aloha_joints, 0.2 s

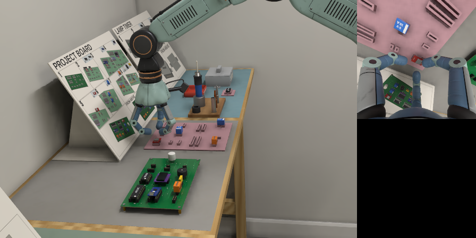R joints 7 42 68 1 60 -91, 596 -78 884, 0 0 -100, 12 99 0, 31, tips 0 -29 134, 18 11 132, -18 11 132. Torso joints 230. Camera 397 1049 1354, 11 -93 -36, -99 -9 -8
[0.127, 0.738, 1.185, 0.025, 1.054, -1.584, 0.22, 0.000, -0.029, 0.134, 0.018, 0.011, 0.132, -0.018, 0.011, 0.132, 0.230]

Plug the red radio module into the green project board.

[0.124, 0.752, 1.188, 0.024, 1.036, -1.581, 0.21, 0.000, -0.023, 0.132, 0.020, 0.011, 0.133, -0.020, 0.011, 0.133, 0.230]
